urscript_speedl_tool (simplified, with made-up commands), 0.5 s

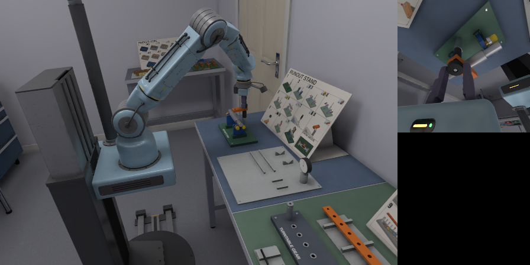R 170 463 1125, 0 100 0, -30 0 -96, 29. Base. Camera 611, -4 46 89, 100 8 0

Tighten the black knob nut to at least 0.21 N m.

speedl(in_tool([-0.023, -0.015, 0.001, 0.00, 0.00, 1.99]), a=5)
rq_move(200)
set_base([0.000, 0.000, 0.000])
